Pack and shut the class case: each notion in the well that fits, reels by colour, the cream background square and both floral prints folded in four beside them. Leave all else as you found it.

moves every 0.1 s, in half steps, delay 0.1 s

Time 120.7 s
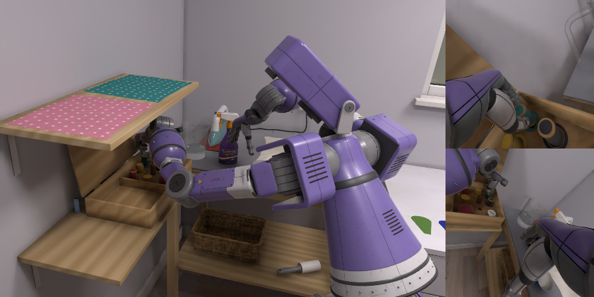C523 R523625543500600500441500580096t515488623i521606624m504606625r487607622e587583580 L433654575487598514565519427013t515473624i515434625m507456567r490458559e481637484

L502500498
L502502498
hold
hold
L500502500
L500506500
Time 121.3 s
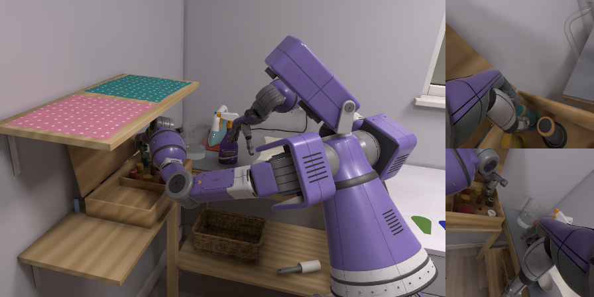C523 R523625543500600500441500580096t515488623i521606624m504606625r487607622e587583580 L433655574487598514565519427013t515473624i515434625m507456567r490458559e481637484

L500508500
L500508500
L500506500
L500506500
L500506500
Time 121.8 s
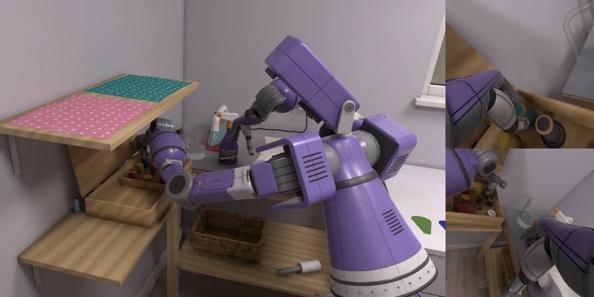C523 R523625543500600500441500580096t515488623i521606624m504606625r487607622e587583580 L433656574487598514565519427013t515473624i515434625m507456567r490458559e482638484

L500506500
hold
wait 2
Lt500497500i500502500
Lt499500500i500501500
Lt500501500i500499500
